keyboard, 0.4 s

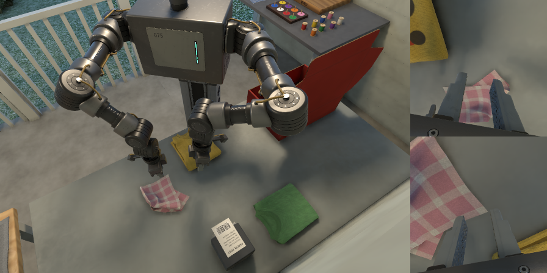R -238 930 476, 6 100 3, -21 -2 98, 30. L -60 826 449, -11 99 -6, 14 -4 -99, 30. Base. Camera 1777, -4 82 58, 100 5 0

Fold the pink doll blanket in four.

R> d4 f11 s2 q1 j1
